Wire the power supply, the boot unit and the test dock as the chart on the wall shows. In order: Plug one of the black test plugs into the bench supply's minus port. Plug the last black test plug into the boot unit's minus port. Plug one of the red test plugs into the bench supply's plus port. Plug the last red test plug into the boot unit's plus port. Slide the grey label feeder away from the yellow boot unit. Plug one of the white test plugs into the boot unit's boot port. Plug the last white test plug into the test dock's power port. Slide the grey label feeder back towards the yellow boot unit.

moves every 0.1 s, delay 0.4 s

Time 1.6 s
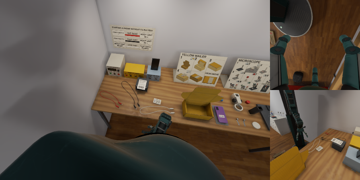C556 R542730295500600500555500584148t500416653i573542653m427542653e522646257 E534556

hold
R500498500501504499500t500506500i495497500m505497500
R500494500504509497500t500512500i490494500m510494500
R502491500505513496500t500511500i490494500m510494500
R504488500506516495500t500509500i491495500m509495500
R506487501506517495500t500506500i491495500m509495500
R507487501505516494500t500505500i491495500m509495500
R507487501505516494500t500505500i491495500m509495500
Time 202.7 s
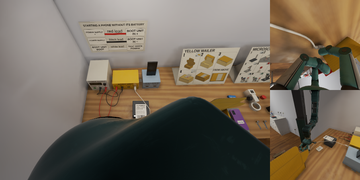C563 R591709280555583511577445531028t500528603i517510637m484509637e514644249 E458562

R499504502507500502500t500499498
hold
R499501500501500501500
Rt500500499
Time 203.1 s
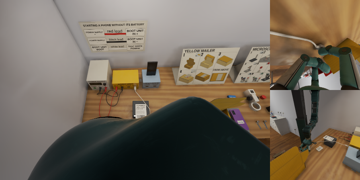C563 R591710281554583513578444530028t500529606i516509636m484509637e515644250 E458562

hold
Rt500500501
Rt500500502
Rt500501502
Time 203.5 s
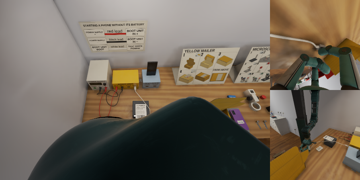C562 R591711282553583518579445527028t500528603i516509636m484509637e515644249 E458562

R500500500t500501502
R500497500498501499500
R500493499497502499500t500499498
R500492500497502499500t500499497
R500493502496501498500
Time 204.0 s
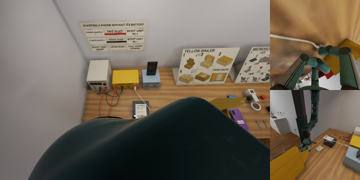C562 R591711282553583518579445527028t500529605i516509636m484509637e515644249 E458562

R499497504
R499500505500500500500
R499502504502500501500t500500501
R499503503503500501500
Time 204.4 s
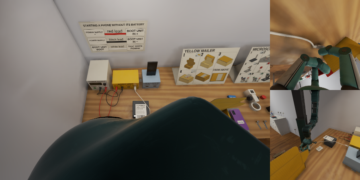C563 R591708281554583513579445528028t500529603i516509636m484509637e514644249 E458562

R499504503504500501500t500501502
R499504502504500501500t500501502
R499503502505500501500
R499503502505500502500t500499498
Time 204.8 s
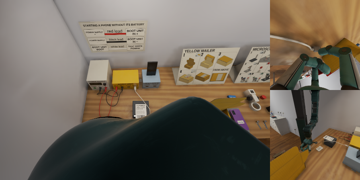C563 R590708283554583513579444527028t500529603i516509636m484509637e514644250 E458562

R499503502506500502500
R500503501506500502500
hold
hold
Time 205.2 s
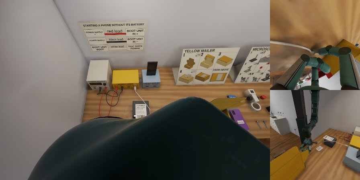C563 R590710284553583519580444523029t500529606i516509637m484509637e514644249 E458562

Rt500500501
Rt500501501
R499500500500499500500t500501502
R499499499497497499500t500501502
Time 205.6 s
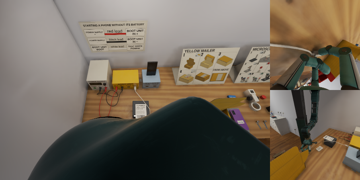C563 R589711285551583524581445520028t500528603i516509637m484509637e515644249 E458562

R500497497494495498500
R502496496494495498500t500499498
R503498496495496498500
R503499495
R502499494
R502500495500500500500
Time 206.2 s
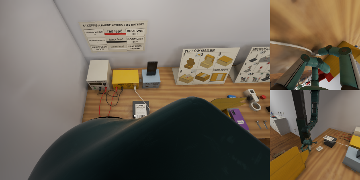C562 R589710284551583522579445526029t500529606i516509637m484509637e514644249 E458562

R501500496t500500501
R501500497t500501501
Rt500501502
R500500500t500501502
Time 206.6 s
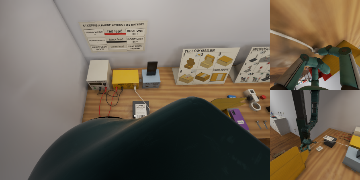C563 R590709282552583520577444531028t500528603i516509637m484509637e514644249 E458562

Rt500500501
Rt500499498
R499498500500502500500t500499497
R499495500500503500500
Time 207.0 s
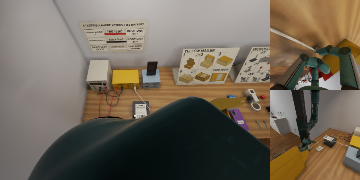C563 R591710281552583521577445531028t500529605i516509637m484509637e515644249 E458562

R499495500500502500500
R500496499
R501498498t500500501
R501500498t500501502
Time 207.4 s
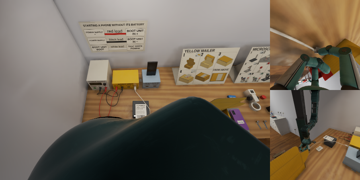C563 R591709281552583520577444530028t500529604i516509637m484509637e514644249 E458562

hold
Rt500501502
Rt500500501
Rt500499498
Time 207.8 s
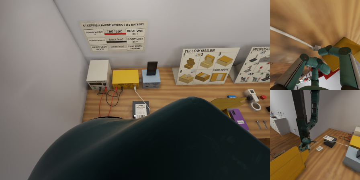C563 R591707280552583519578444529028t500529603i516509637m484509637e514644248 E458562

hold
R500501499500502500500
R500502499500504500500
R500502499
R501502499t500500501
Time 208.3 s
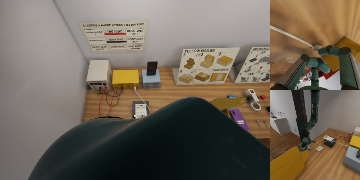C563 R591708280552583519578444529028t500529605i516509637m484509637e514644248 E458562

R502502498
R502502497t500501502
R501502497t500501502
R500502498
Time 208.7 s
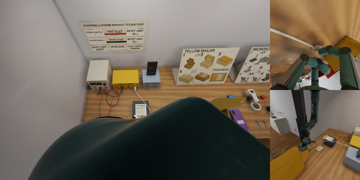C563 R591708280553583517579445526028t500528603i516509637m484509637e514644248 E458562

R500503498t500499498
R500503498
R500502499
R500503500
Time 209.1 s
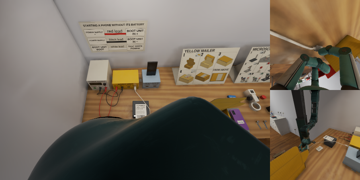C563 R592709279553583517579444526028t500529605i516509637m484509637e515644248 E458562

hold
R500501500t500501501
R500498501
R499496503t500501502
